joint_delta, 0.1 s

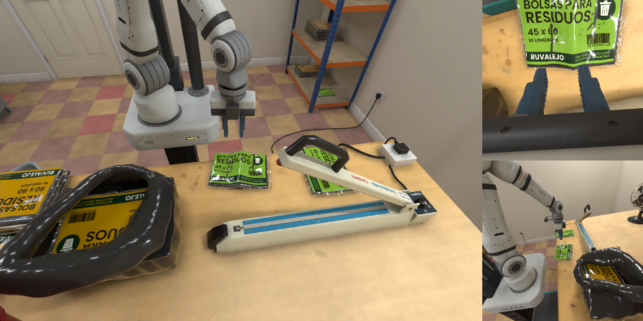R joints -44 6 130 0 44 53, 320 251 182, 0 0 -100, 16 99 0, 33. Torso joints 480. Camera 813 194 605, -66 11 -74, 15 99 0

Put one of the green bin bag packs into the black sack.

R495511507500483507526
